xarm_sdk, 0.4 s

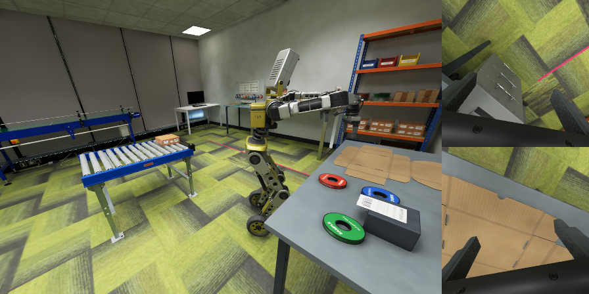R 519 -101 941, 7 0 -100, 1 100 0, 110. L 521 349 941, 7 0 -100, 0 100 0, 110. Base. Camera -71 -1255 1282, -22 91 -36, 97 22 -6
right.set_servo_cartesian([519.2, -101.3, 941.0, 179.8, 4.1, 179.7])
right.set_gripper_position(850)
left.set_servo_cartesian([521.1, 348.8, 941.3, 179.9, 4.1, 179.9])
left.set_gripper_position(850)
base.move(0.0, 0.0, 0.0)

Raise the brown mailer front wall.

right.set_servo_cartesian([518.9, -101.5, 941.1, 179.9, 4.0, 179.7])
left.set_servo_cartesian([521.0, 348.1, 941.5, 179.9, 4.2, 179.9])
base.move(60.4, -7.2, -14.1)
